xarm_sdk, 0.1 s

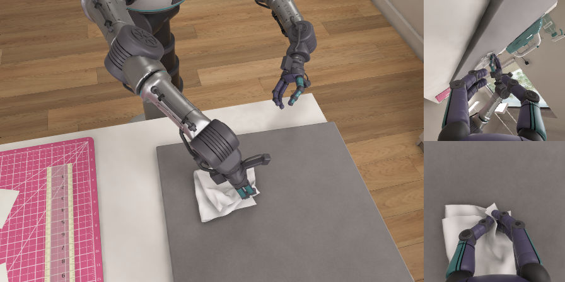R 492 -347 881, 37 22 -90, 67 -74 9, 0, tips 0 -5 97, 8 2 98, -8 4 98. L 466 -133 921, 23 -93 -29, 74 -3 67, 18, tips 0 15 96, 8 -14 97, -8 -14 97. Camera 583 -679 1510, -28 51 -82, 85 52 3
right.set_servo_cartesian([491.9, -347.1, 880.5, 174.2, -24.8, 44.5])
right.set_gripper_position(0)
right.move_thumb(0.0, -5.1, 96.9)
right.move_index(7.6, 1.7, 98.0)
right.move_middle(-7.6, 3.7, 97.6)
left.set_servo_cartesian([465.9, -132.7, 921.0, 113.5, 42.7, 30.5])
left.set_gripper_position(183)
left.move_thumb(0.0, 15.0, 96.0)
left.move_index(7.6, -14.2, 97.0)
left.move_middle(-7.6, -14.2, 97.0)

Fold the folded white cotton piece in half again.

right.set_servo_cartesian([491.2, -347.4, 886.1, 174.2, -24.8, 44.5])
right.move_thumb(0.0, 5.3, 91.8)
right.move_index(7.6, -8.3, 93.0)
right.move_middle(-7.6, -4.3, 94.2)
left.set_servo_cartesian([465.9, -132.7, 920.9, 113.5, 42.7, 30.5])
left.move_thumb(0.0, 14.5, 96.6)
left.move_index(7.6, -13.9, 97.1)
left.move_middle(-7.6, -13.9, 97.1)
